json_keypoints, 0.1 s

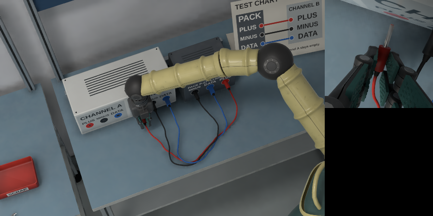R 843 51 65, 0 0 -100, -39 -92 0, 15. Camera -40 609 1850, 42 -31 -85, -68 -73 -7
{"arm": {"points": [843.2, 51.7, 185.5, 850.1, 67.3, 65.4, 836.7, 35.3, 65.5]}}

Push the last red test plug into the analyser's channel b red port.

{"arm": {"points": [844.7, 50.9, 186.2, 848.9, 59.9, 66.2, 841.0, 41.2, 66.2]}}
